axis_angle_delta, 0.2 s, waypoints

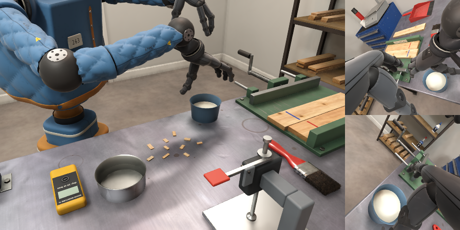R 601 -59 913, 1 2 -100, 57 82 2, 96, tips 17 -37 106, 32 130 106, 6 131 108, -20 130 104. L 535 4 1073, 0 0 -100, -100 0 0, 96, tips 17 13 122, 29 -106 123, 6 -107 125, -18 -107 121. Camera 750 -831 1277, -27 82 -51, 95 31 -1

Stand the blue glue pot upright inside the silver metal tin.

right position: 0.1 0.1 -0.5; thumb: 0.0 0.3 0.3; index: 0.0 -0.2 0.2; middle: 0.0 -0.2 0.1; ring: 0.1 -0.5 0.5
left position: 0.0 0.0 0.0; rotation: -0.40 -0.91 0.13 0.1
